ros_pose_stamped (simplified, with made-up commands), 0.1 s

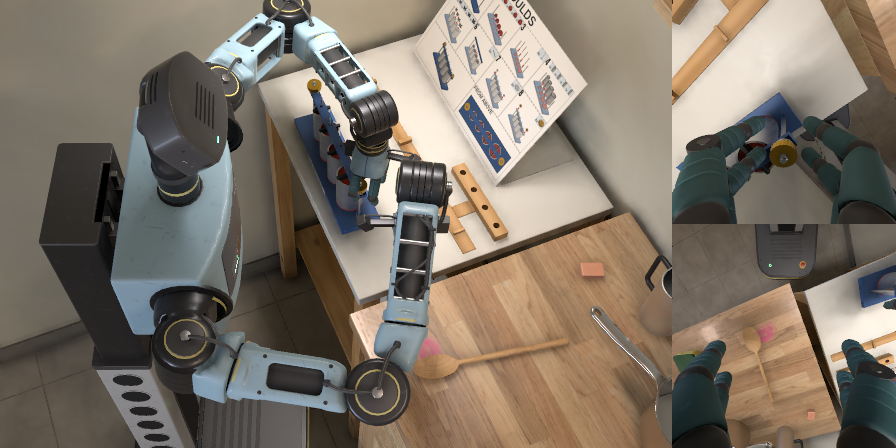R 411 -18 268, 0 0 -100, 0 100 0, 112, tips 19 -66 131, 19 66 131, -19 66 131, -19 -66 131. L 354 217 138, 0 0 -100, -29 -96 0, 37, tips 19 26 131, 19 -27 131, -19 -27 131, -19 27 131. Base. Camera 276 -747 1550, 1 53 -85, 100 -1 0
right_pose: {position: {x: 0.4106, y: -0.0176, z: 0.2678}, orientation: {x: 0.000, y: -1.000, z: 0.001, w: 0.000}}
right_gripper: {position: 0.1117}
right_thumb: {thumb_x: 0.0186, thumb_y: -0.0658, thumb_z: 0.1312}
right_index: {index_x: 0.0186, index_y: 0.0657, index_z: 0.1312}
right_middle: {middle_x: -0.0186, middle_y: 0.0657, middle_z: 0.1312}
right_ring: {ring_x: -0.0186, ring_y: -0.0657, ring_z: 0.1312}
left_pose: {position: {x: 0.3538, y: 0.2172, z: 0.1382}, orientation: {x: 0.989, y: -0.147, z: 0.000, w: 0.002}}
left_gripper: {position: 0.0370}
left_thumb: {thumb_x: 0.0187, thumb_y: 0.0265, thumb_z: 0.1308}
left_index: {index_x: 0.0186, index_y: -0.0267, index_z: 0.1308}
left_middle: {middle_x: -0.0186, middle_y: -0.0267, middle_z: 0.1311}
left_ring: {ring_x: -0.0186, ring_y: 0.0268, ring_z: 0.1311}
base: {forward: 0.0000, left: 0.0000, turn_left: 0.000}

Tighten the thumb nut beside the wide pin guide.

left_pose: {position: {x: 0.3546, y: 0.2211, z: 0.1383}, orientation: {x: 0.999, y: -0.041, z: 0.003, w: 0.001}}
left_gripper: {position: 0.0371}
left_thumb: {thumb_x: 0.0187, thumb_y: 0.0259, thumb_z: 0.1314}
left_index: {index_x: 0.0186, index_y: -0.0268, index_z: 0.1307}
left_middle: {middle_x: -0.0186, middle_y: -0.0266, middle_z: 0.1311}
left_ring: {ring_x: -0.0186, ring_y: 0.0265, ring_z: 0.1310}
